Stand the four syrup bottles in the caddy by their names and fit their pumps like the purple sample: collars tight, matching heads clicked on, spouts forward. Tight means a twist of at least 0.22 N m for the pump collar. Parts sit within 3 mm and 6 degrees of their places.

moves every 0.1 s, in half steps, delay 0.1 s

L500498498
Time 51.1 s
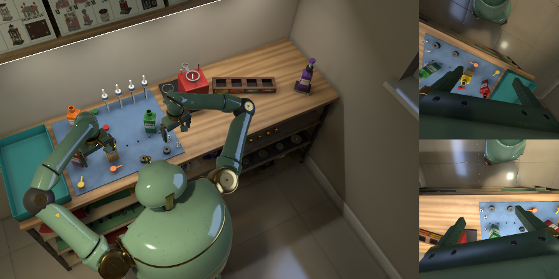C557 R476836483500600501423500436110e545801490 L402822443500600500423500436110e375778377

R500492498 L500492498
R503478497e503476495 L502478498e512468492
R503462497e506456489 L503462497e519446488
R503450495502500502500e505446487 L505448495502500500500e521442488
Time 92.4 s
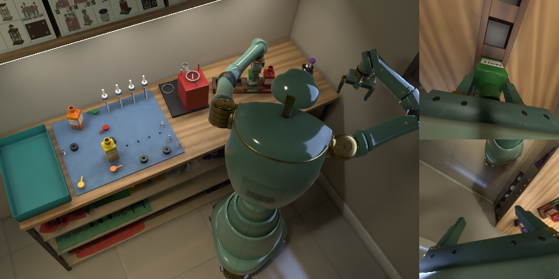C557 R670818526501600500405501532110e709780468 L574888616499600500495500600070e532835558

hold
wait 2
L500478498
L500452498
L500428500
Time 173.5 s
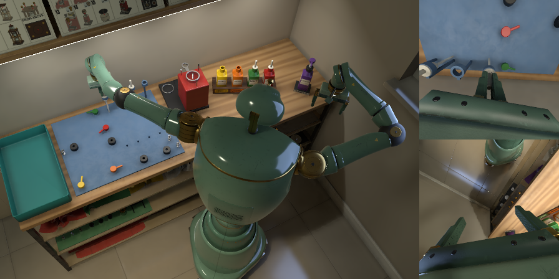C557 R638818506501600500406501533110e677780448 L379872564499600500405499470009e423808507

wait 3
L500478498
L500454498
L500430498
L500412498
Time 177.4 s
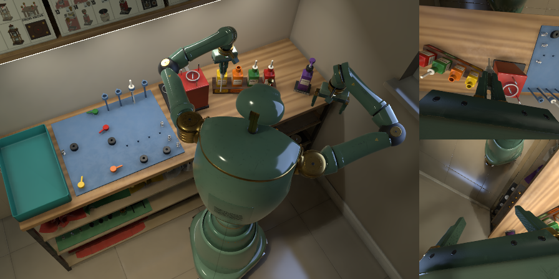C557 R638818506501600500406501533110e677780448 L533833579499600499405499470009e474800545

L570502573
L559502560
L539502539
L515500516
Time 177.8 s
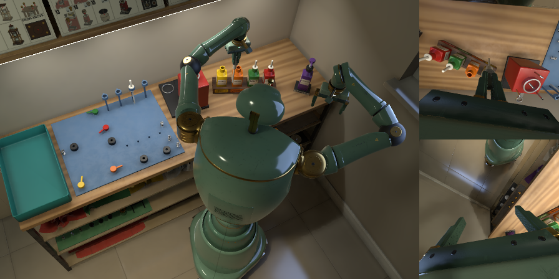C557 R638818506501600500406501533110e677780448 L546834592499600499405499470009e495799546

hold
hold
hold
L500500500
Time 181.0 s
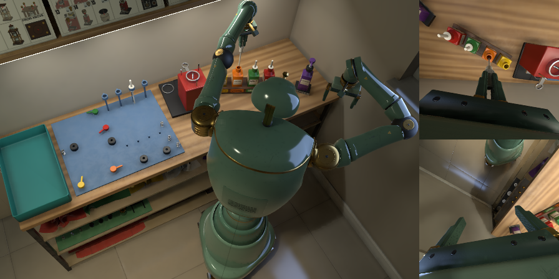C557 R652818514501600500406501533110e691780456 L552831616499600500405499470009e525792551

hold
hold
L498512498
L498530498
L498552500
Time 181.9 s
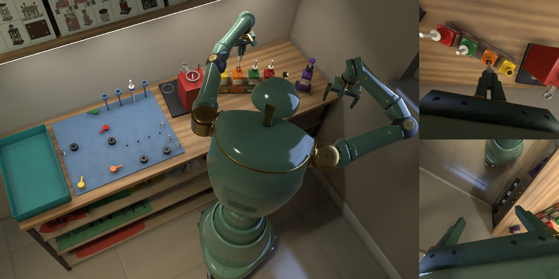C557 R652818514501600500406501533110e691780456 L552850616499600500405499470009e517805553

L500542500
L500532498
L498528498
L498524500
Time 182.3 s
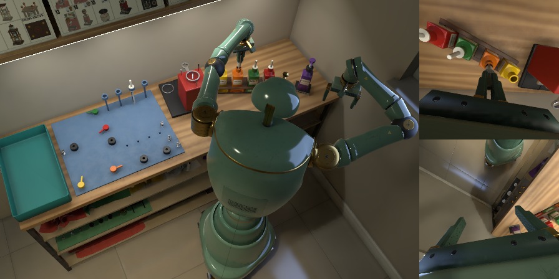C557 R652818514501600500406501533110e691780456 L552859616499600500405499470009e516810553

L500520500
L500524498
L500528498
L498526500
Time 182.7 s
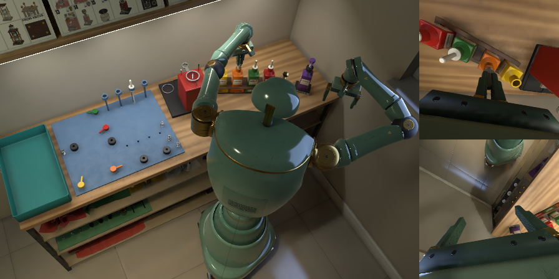C557 R652818514501600500406501533110e691780456 L552864616499600500405499470009e516813553

L500524500
L500514498
L500504498
hold
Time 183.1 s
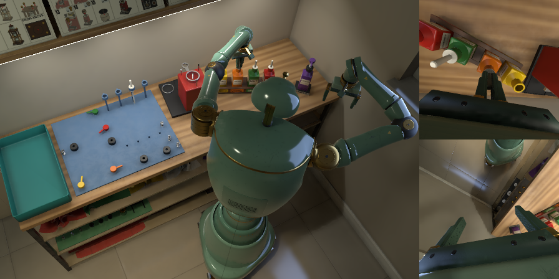C557 R652818514501600500406501533110e691780456 L552868616499600500405499470009e516814553

hold
L498500500500500500521
hold
hold
hold
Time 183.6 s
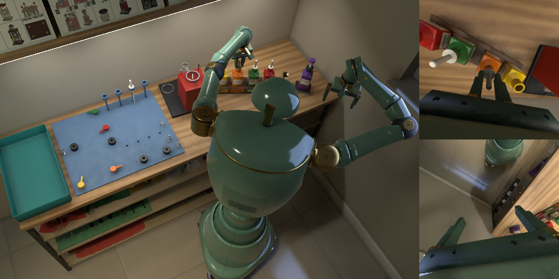C557 R652818514501600500406501533110e691780456 L552868616499600500405499470030e516814553

hold
hold
L500476500
L500454500
L498432498
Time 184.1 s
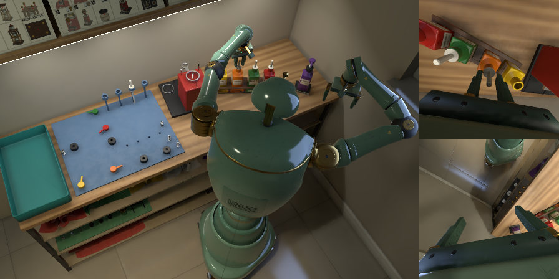C557 R652818514501600500406501533110e691780456 L552861616499600500405499470030e516812553

L493418496500500500504
L465412490
L436416484
L405442477e392486499
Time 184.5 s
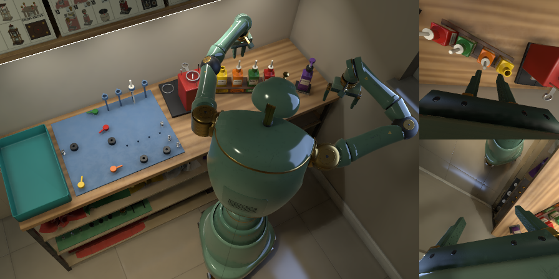C557 R652818514501600500406501533110e691780456 L542843613500600501404500470034e507806554

L386468471e377494492
L380484470
L380486470
L378488467
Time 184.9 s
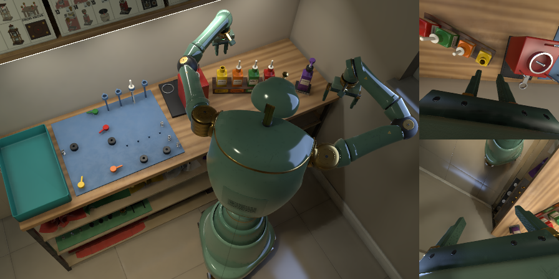C557 R652818514501600500406501533110e691780456 L519839608500600501405500470034e480805550

L378490467498500500504
L378494469
L378496469498500502497
L378500469
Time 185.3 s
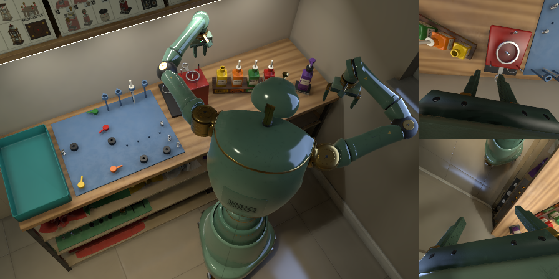C557 R652818514501600500406501533110e691780456 L489837600499600501404500470035e460805540

L378506467
L378510467
L380512470
L380516470
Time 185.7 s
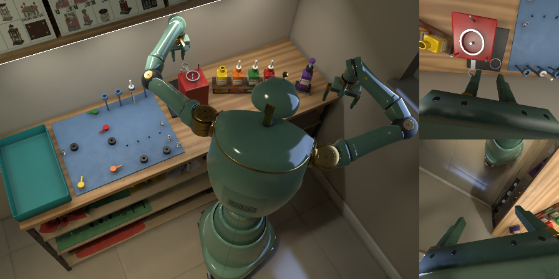C557 R652818514501600500406501533110e691780456 L462840593500600500404500470035e446805528

L382518470
L382522470
L384524471
L384526471
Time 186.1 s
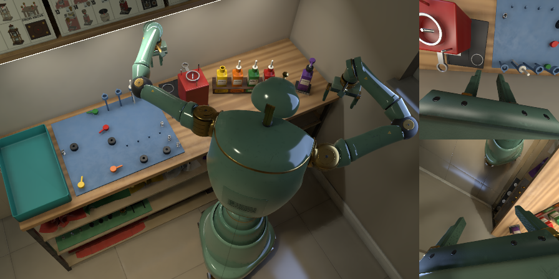C557 R652818514501600500406501533110e691780456 L436845587500600500404500470035e438804517

L386526471
L391528472
L403530477
L436538484
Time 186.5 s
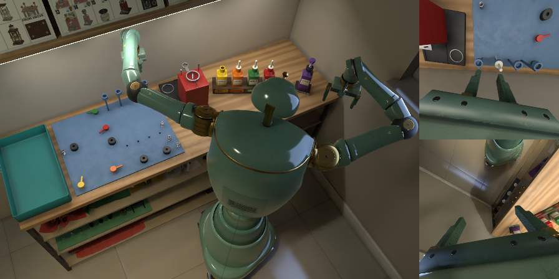C557 R652818514501600500406501533110e691780456 L413852581500600500405500470035e435804512

L473542494
L490526498
hold
hold
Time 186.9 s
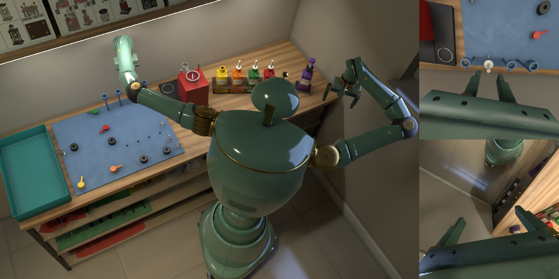C557 R652818514501600500406501533110e691780456 L411856580499600500404499470035e435805512

hold
hold
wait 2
L504500501
hold
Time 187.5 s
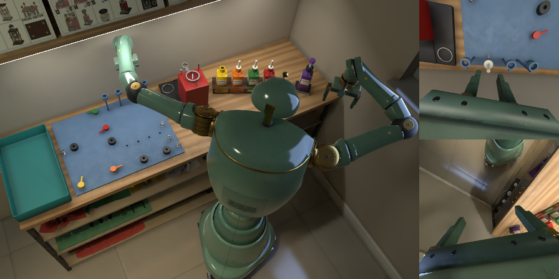C557 R652818514501600500406501533110e691780456 L412857581499600500405499470035e435805512

hold
hold
L502512500
L502528500
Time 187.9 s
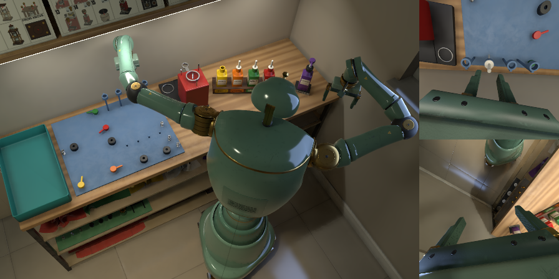C557 R652818514501600500406501533110e691780456 L412859581499600500404499470035e435805512

L502546500
L502558498500500500490
L500554498
L500540500
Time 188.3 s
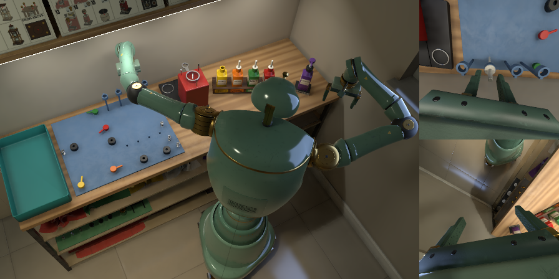C557 R652818514501600500406501533110e691780456 L412870581499600500404499470025e435807513

L500522500
hold
L500498498
L500498498500500500490
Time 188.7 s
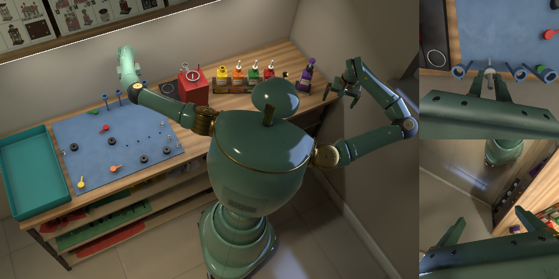C557 R652818514501600500406501533110e691780456 L412872581499600500404499470015e435807513

hold
L500500500500500498485
hold
L502500500500500500500
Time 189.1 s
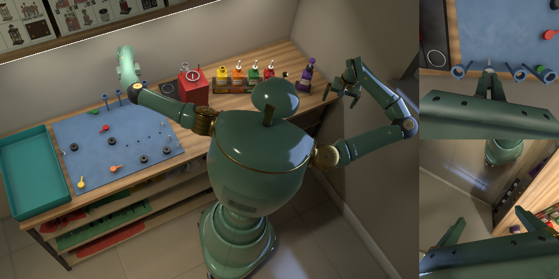C557 R652818514501600500406501533110e691780456 L412872581500600500405500470009e436808513

hold
hold
hold
L502478500
L502454500
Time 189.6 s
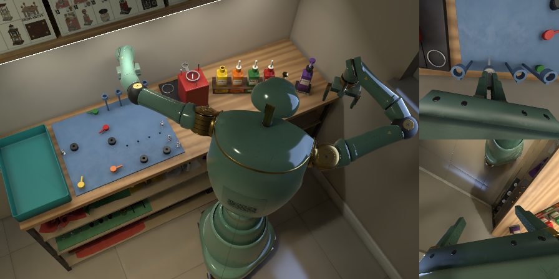C557 R652818514501600500406501533110e691780456 L412872581499600500405499470009e435807513

L502430500
L502414500
L502400500
L498394498
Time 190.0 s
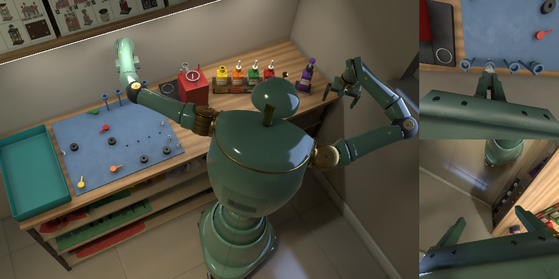C557 R652818514501600500406501533110e691780456 L412855581500600500404500470009e435804512

L500392498
L509396496
L542426487
L577460474
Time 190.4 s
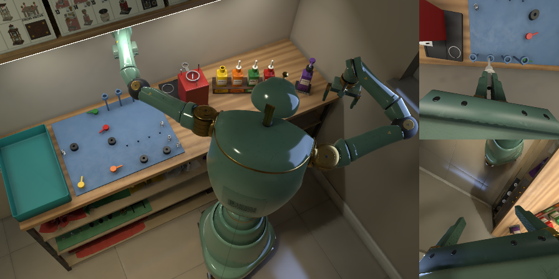C557 R652818514501600500406501533110e691780456 L415833580500600501405500470009e436802515

L597484466
L602496465
L606502464
L606502464
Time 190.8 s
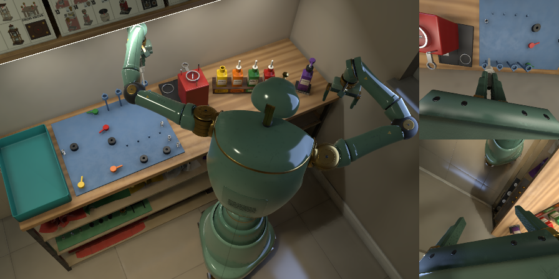C557 R652818514501600500406501533110e691780456 L436829574498600501405499470009e432800505

L606500466
L606500466
L606502466
L606502466
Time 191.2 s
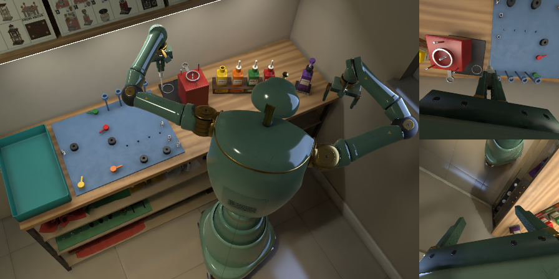C557 R652818514501600500406501533110e691780456 L459830567499600501405499470009e432800505

L606500466
L606500466
L607500468
L608500472e533510563
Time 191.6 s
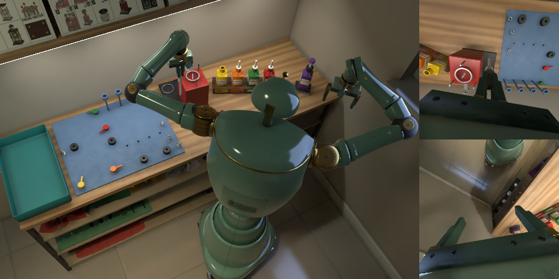C557 R652818514501600500406501533110e691780456 L485830559499600501405499470009e436803514

L610502485e542498569
L608500501e555490575
L603500525e563480575
L594500547e571476571
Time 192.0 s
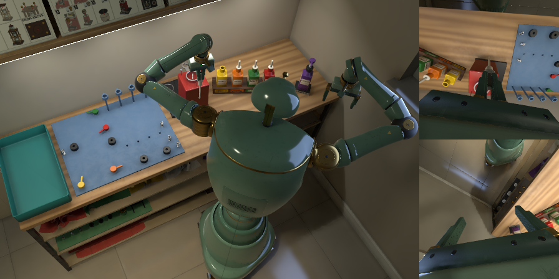C557 R652818514501600500406501533110e691780456 L506830558499600500404499470009e448800530

L579498570e572480563
L561500587e572488555
L544500598
L531500603
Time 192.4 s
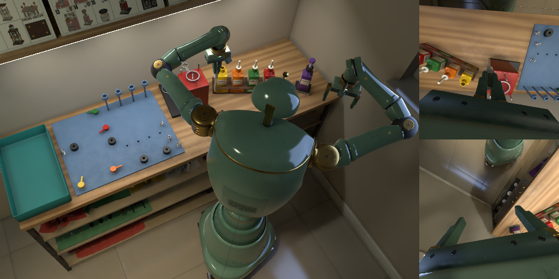C557 R652818514501600500406501533110e691780456 L523830578499600499405499470009e464797543

L526500608
L523500609
L522500607
L519500602e600508530
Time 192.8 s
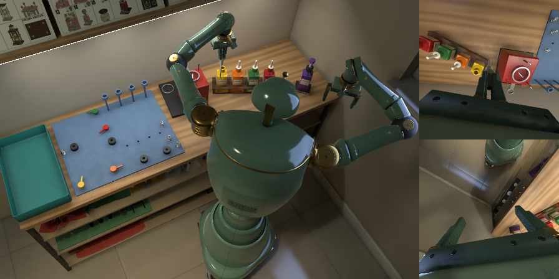C557 R652818514501600500406501533110e691780456 L528830602500600498404500470009e482797551

L515502581
L510504557
L503500531
L500500508
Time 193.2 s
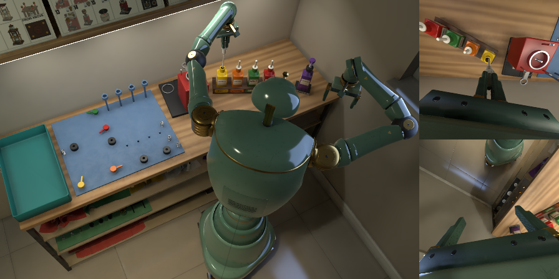C557 R652818514501600500406501533110e691780456 L531831614500600499405500470009e498797554

hold
hold
hold
L500512500
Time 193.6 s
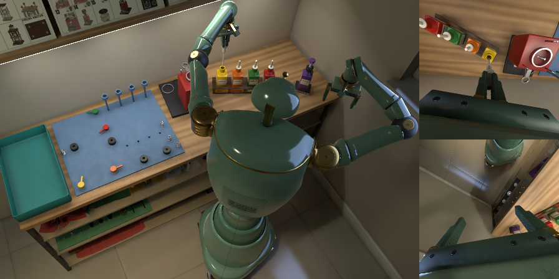C557 R652818514501600500406501533110e691780456 L530831615500600500405500470009e498798554

L500530500
L498552500
L498568500
L498574498
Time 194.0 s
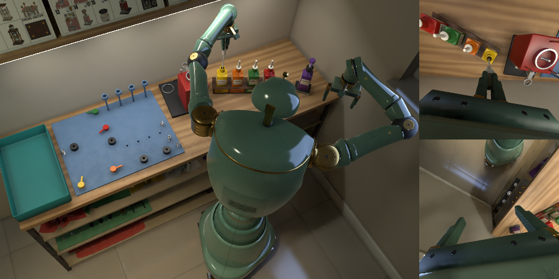C557 R652818514501600500406501533110e691780456 L530840615499600500405499470009e496804554

L500574498
L500558498
L500542500
L500532500
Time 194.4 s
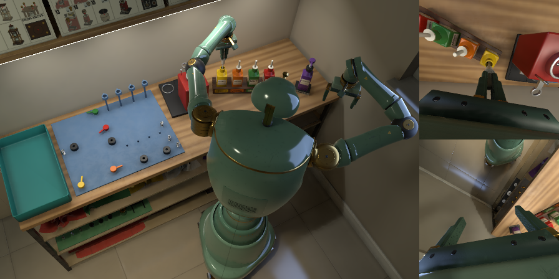C557 R652818514501600500406501533110e691780456 L530855615499600500405499470009e495812553

L498528498
L498522498
L500520500
L500524500
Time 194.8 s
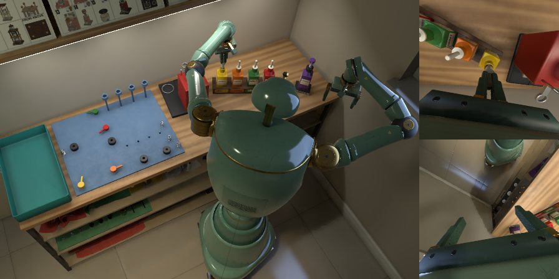C557 R652818514501600500406501533110e691780456 L530860615500600500405500470009e494815553

L500528498
L500528498
L498524500
L500514500
